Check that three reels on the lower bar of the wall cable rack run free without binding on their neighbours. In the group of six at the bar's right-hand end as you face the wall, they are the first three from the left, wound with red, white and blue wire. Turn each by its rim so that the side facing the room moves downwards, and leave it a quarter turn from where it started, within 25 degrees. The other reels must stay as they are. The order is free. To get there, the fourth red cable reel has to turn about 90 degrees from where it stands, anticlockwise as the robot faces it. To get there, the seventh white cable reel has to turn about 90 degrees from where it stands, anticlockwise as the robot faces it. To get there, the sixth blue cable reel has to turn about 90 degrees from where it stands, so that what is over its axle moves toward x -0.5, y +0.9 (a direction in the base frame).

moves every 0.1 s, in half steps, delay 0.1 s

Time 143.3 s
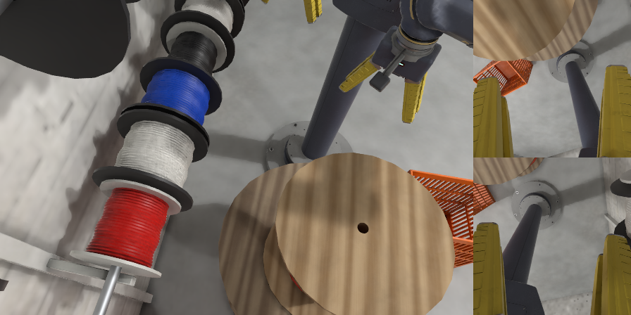C561 R543635435500600500419500559110e469603471 L582632356500600500419500558110e660592325

hold
L497500501
L482500504501498503500
L456502511502496505500e465492502
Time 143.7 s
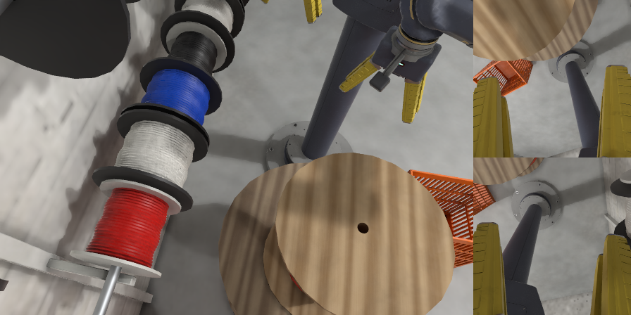C561 R543635435500600500419500559110e469603471 L582632356500600500419500558110e660592325

L426504521501494507500e444486505
L403506531501490512500e426482509
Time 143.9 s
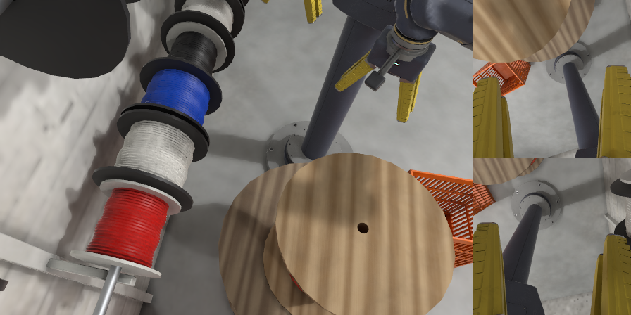C561 R543635434500600500419500559110e469603471 L578633357498600501418498557110e657592325

L387508541503488515500e415484512
L378508550505488516500e408482518
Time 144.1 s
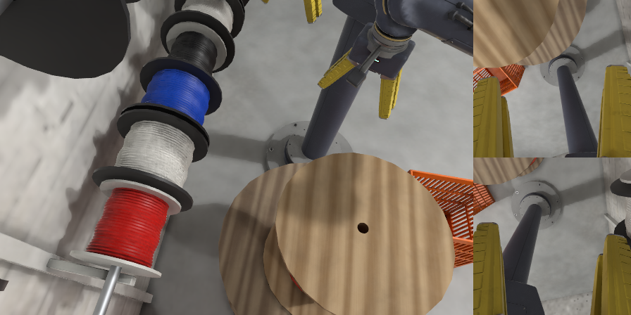C561 R543635435500600500419500559110e469603471 L568633360495600501416495555110e649590326

L381506556508488515500e408484522
L388508560508486515500e416486524
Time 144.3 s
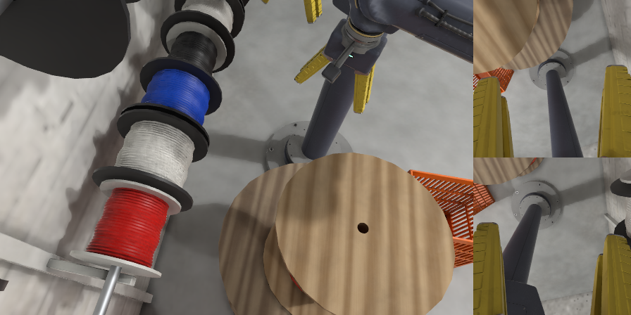C561 R543635434500600500419500559110e469603471 L555634364490599502414490551110e639588328

L405506554508488515500e430490522
L425506545507490513500e447492520
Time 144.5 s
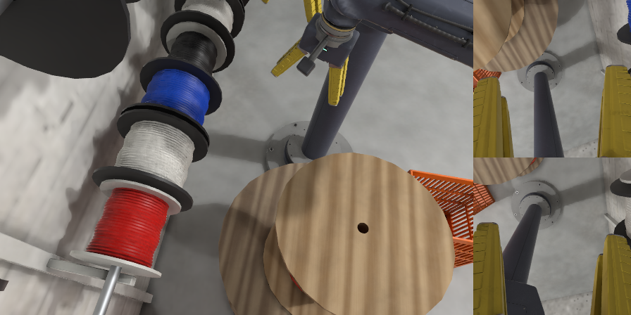C561 R543635435500600500419500559110e469603471 L543635370485599504413485546110e629586331

L454504528504494509500e469496513
L479502514
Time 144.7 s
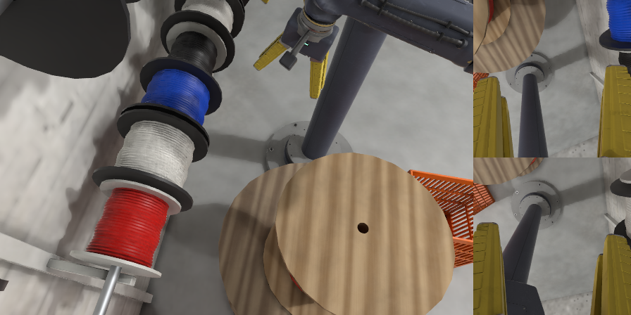C561 R543635435500600500419500559110e469603471 L535636375481598506412481543110e623585333

hold
L500500500502500501500
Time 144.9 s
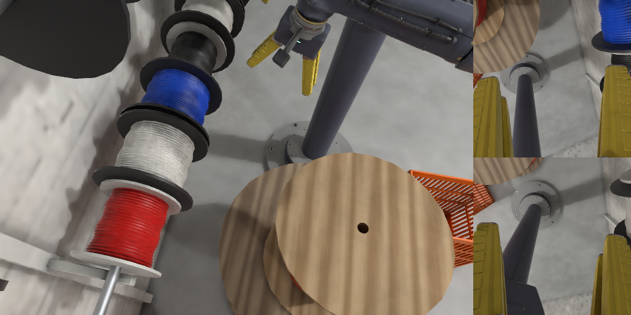C561 R543635435500600500419500559110e469603471 L532636377480598506411479541110e621584334

hold
L498500499502500501460
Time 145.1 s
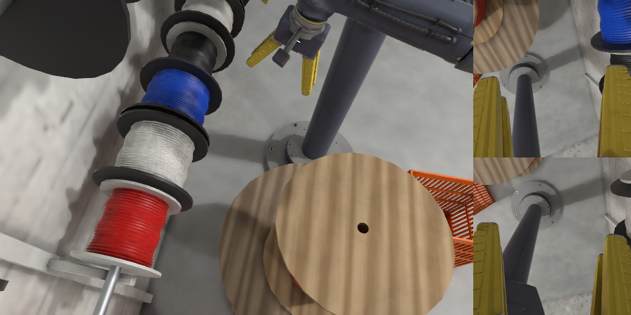C561 R543635435500600500419500559110e469603471 L532636377479598507412479541110e621584334

L486502506502498505460
L465506516503496511460
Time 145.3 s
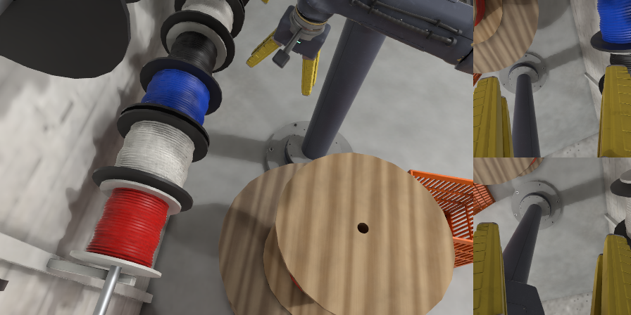C561 R543635435500600500419500559110e469603471 L532636377479598507412478541110e621585334

L441508528506494519500
L421510536508492524460
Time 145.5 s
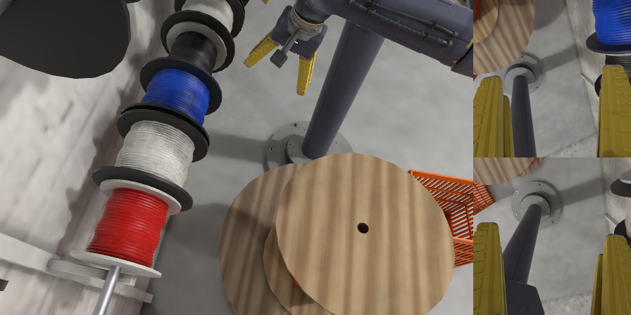C561 R543635435500600500419500559110e469603471 L529636378476597508412475540101e619586334

L415510539511490526460
L411508542510490528460
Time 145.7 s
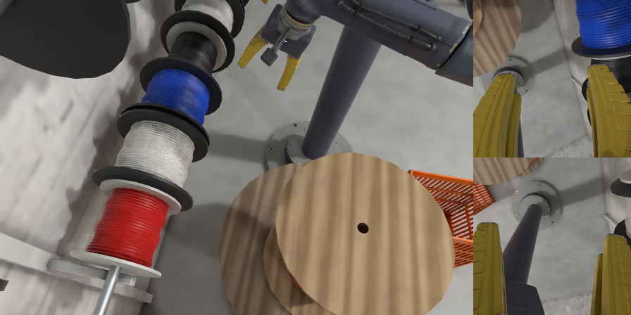C561 R543635435500600500419500559110e469603471 L521637382468594509413467537076e615590334

L412508540510490530460
L413508543510490530460
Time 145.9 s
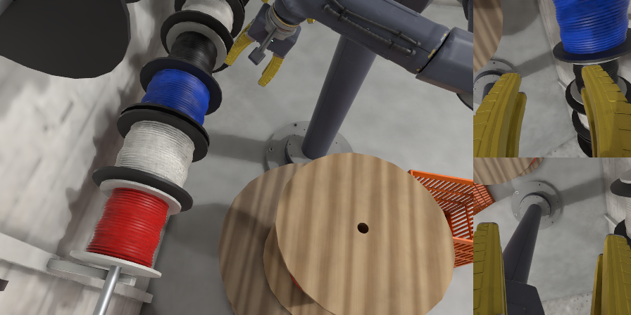C561 R543635435500600500419500559110e469603471 L512638386459591512415458532071e610595336

L414510541512490529460
L412512540512490529460
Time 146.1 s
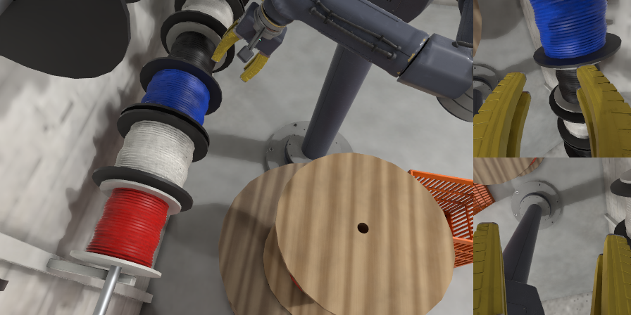C561 R543635435500600500419500559110e469603471 L503639390450586513419448528054e605599338

L413516538510490530460
L412520536510490530500
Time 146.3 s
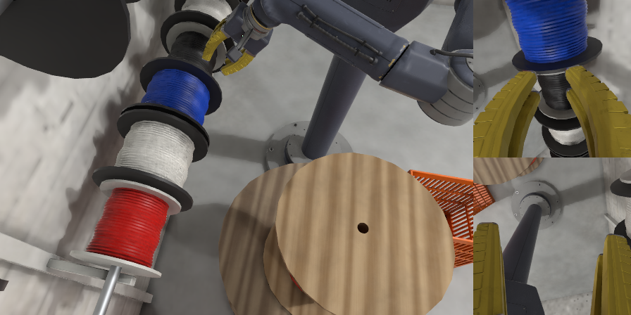C561 R543635435500600500419500559110e469603471 L494640394442580515423440522027e600605340

L426522530510490525500
L443524518508492520500e474564520
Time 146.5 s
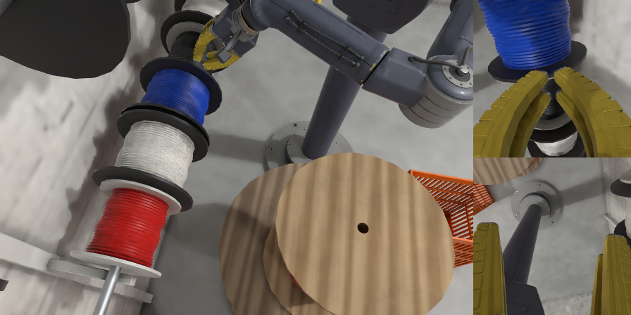C561 R543635435500600500419500559110e469603471 L484642398434573515429432518000e595611343

L468518510504496513500
L487510504501498507500
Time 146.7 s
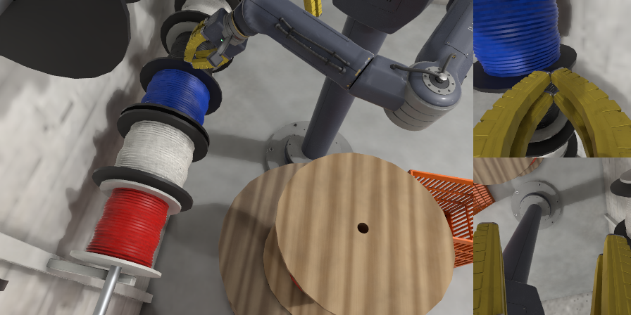C561 R543635435500600500419500559110e469603471 L478645400428568515433427514000e592617345

hold
hold
